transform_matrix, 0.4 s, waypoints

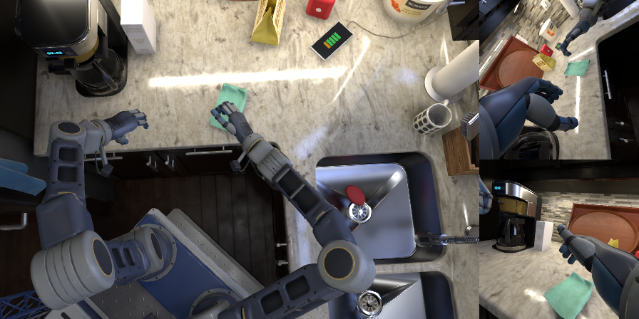R 603 229 1033, -34 72 -60, 63 65 42, 0, tips 54 80 67, 20 68 88, 4 71 94, -11 66 89. L 426 354 1110, 5 -1 -100, -99 10 -5, 51, tips 12 -8 104, 17 -72 106, 3 -71 105, -11 -71 102. Camera 414 -28 2110, 14 13 -98, 67 -75 0
right matrix: -0.696 0.634 -0.337 0.603 0.242 0.649 0.722 0.229 0.676 0.421 -0.605 1.033; gripper: 0.000; thumb: 0.054 0.080 0.067; index: 0.020 0.068 0.088; middle: 0.004 0.071 0.094; ring: -0.011 0.066 0.089
left matrix: -0.097 -0.994 0.051 0.426 -0.995 0.096 -0.012 0.354 0.007 -0.052 -0.999 1.110; gripper: 0.051; thumb: 0.012 -0.008 0.104; index: 0.017 -0.072 0.106; middle: 0.003 -0.071 0.105; ring: -0.011 -0.071 0.102

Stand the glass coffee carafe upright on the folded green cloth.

right matrix: -0.501 0.816 -0.289 0.577 0.198 0.433 0.880 0.274 0.843 0.383 -0.378 1.043; thumb: 0.054 0.081 0.066; index: 0.019 0.068 0.089; ring: -0.011 0.065 0.089
left matrix: 0.092 -0.996 0.019 0.342 -0.996 -0.092 -0.001 0.387 0.003 -0.019 -1.000 1.130; gripper: 0.060; thumb: 0.013 -0.003 0.104; index: 0.017 -0.076 0.106; middle: 0.003 -0.076 0.105; ring: -0.011 -0.076 0.102
